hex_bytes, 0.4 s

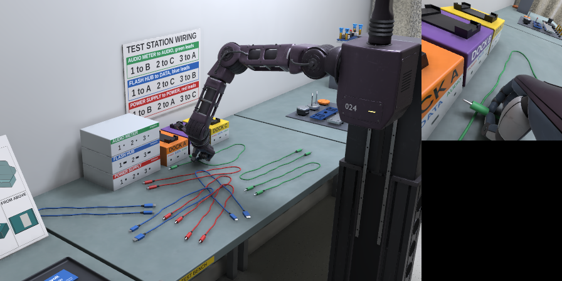R -46 786 1780, -35 92 18, 66 10 75, 0, tips 14 31 91, 16 44 92, 6 38 53, -9 36 48, -18 35 43. Base. Camera 1642, 0 37 93, 100 -1 0

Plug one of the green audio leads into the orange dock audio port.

8937F584B7D37FE85CFFF800800800800800800800800800800800800800800800800800800
